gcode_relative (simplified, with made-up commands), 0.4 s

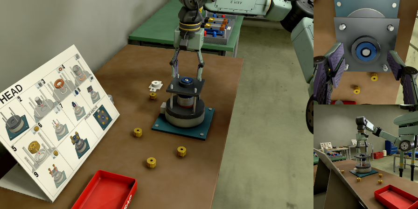R 644 -147 194, 0 0 -100, -100 -2 0, 68. Base. Camera 451 713 643, 28 -79 -55, -95 -32 -1

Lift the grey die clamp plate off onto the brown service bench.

G91 G1 X-0.1 Y-0.1 Z-22.8 A0.2 B0.0 C-0.2 S63.2
